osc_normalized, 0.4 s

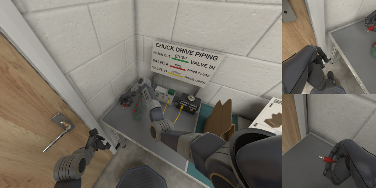R 554 13 60, -32 20 -93, 53 85 0, 2, tips 18 34 105, 18 58 107, 6 44 63, -10 41 56, -22 41 51. L 316 129 93, 13 -57 -81, -75 -59 30, 15, tips 17 -26 106, 17 -68 107, 6 -43 74, -10 -40 66, -22 -39 59. Base. Camera 110 -16 674, 65 -14 -74, -20 -98 0

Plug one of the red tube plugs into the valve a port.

[-0.139, 0.139, 0.462, 0.002, 0.009, -0.129, 1.00, 0.006, 0.049, -0.024, 0.012, -0.048, -0.030, 0.000, 0.000, 0.000, -0.006, 0.011, -0.004, 0.000, 0.000, 0.000, 0.000, 0.000, 0.000, 0.000, 0.000, 0.000, 0.68, 0.000, 0.000, 0.000, 0.000, 0.000, 0.000, 0.000, 0.000, 0.000, 0.000, 0.000, 0.000, 0.000, 0.000, 0.000, 0.000, 0.000, 0.000]
